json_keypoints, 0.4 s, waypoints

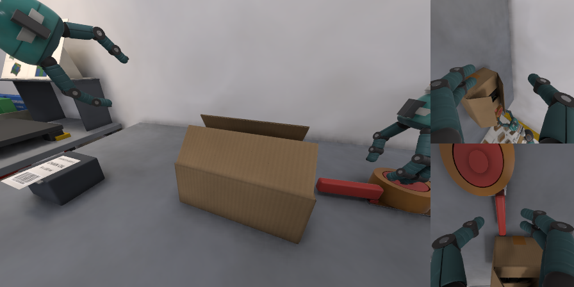R 473 -373 887, 3 20 -98, -98 22 1, 59, tips 0 -39 146, 12 38 147, -12 38 147. L 547 220 1056, 67 -45 -59, 49 -33 81, 86, tips 0 52 146, 12 -51 147, -12 -51 146. Base. Head 0 26. Camera 200 0 1072, 90 0 -44, 0 -100 0
{"right": {"points": [468.8, -397.3, 1004.2, 511.3, -381.7, 886.3, 434.1, -364.3, 887.3], "thumb": [0.0, -38.6, 145.5], "index": [11.5, 37.7, 146.6], "middle": [-11.5, 37.6, 146.7]}, "left": {"points": [466.5, 274.3, 1127.4, 572.9, 202.9, 1099.1, 520.6, 237.9, 1013.5], "thumb": [0.0, 52.0, 145.6], "index": [11.5, -51.4, 146.7], "middle": [-11.5, -51.2, 146.4]}, "base": [0.0, 0.0, 0.000], "head": [-0.002, 0.452]}

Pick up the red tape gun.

{"right": {"points": [470.0, -396.3, 934.6, 503.0, -378.6, 816.7, 444.8, -365.4, 817.5], "thumb": [0.0, -28.7, 145.5], "index": [11.5, 28.7, 146.1], "middle": [-11.5, 28.6, 146.3]}, "left": {"points": [466.5, 274.3, 1127.5, 573.0, 202.8, 1099.3, 520.5, 238.0, 1013.5], "thumb": [0.0, 52.3, 145.5], "index": [11.5, -51.5, 146.0], "middle": [-11.5, -50.9, 146.4]}}
